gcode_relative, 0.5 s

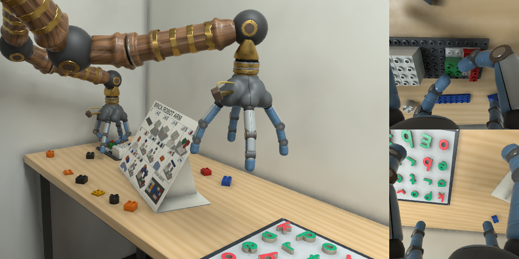R 630 26 269, 0 0 -100, 0 100 0, 195, tips 0 -110 179, 109 0 179, 0 109 179, -109 0 179. L 234 807 37, 0 0 -100, -98 18 0, 25, tips 0 22 163, 132 0 168, 1 -22 163, -133 0 168. Base. Camera 429 -851 540, 10 96 -25, 99 -9 5

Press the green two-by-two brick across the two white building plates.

T2 G91 G1 X0.3 Y0.5 Z-3.5 A0.0 B0.0 C0.0 S23.2
T2 M100 (thumb) 0.0 1.3 0.3
T2 M100 (middle) 0.2 -2.9 1.8
